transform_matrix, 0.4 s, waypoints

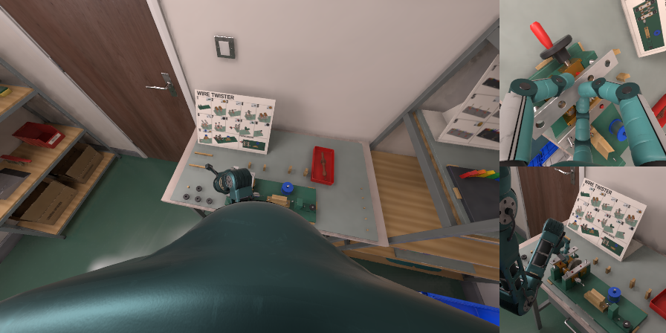R 418 102 143, 54 -6 -84, 30 -92 26, 12, tips 0 -21 152, 2 1 144, -17 10 152. Base. Camera 97 5 824, 50 3 -87, 7 -100 0
matrix: 0.788 0.305 0.535 0.418 0.397 -0.916 -0.063 0.102 0.471 0.262 -0.842 0.143; gripper: 0.012; thumb: 0.000 -0.021 0.152; index: 0.002 0.001 0.144; middle: -0.017 0.010 0.152
base: 0.000 0.000 0.000

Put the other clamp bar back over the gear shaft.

matrix: 0.795 0.299 0.527 0.418 0.390 -0.918 -0.068 0.101 0.464 0.260 -0.847 0.141; gripper: 0.000; thumb: 0.000 -0.006 0.145; middle: 0.000 -0.001 0.143
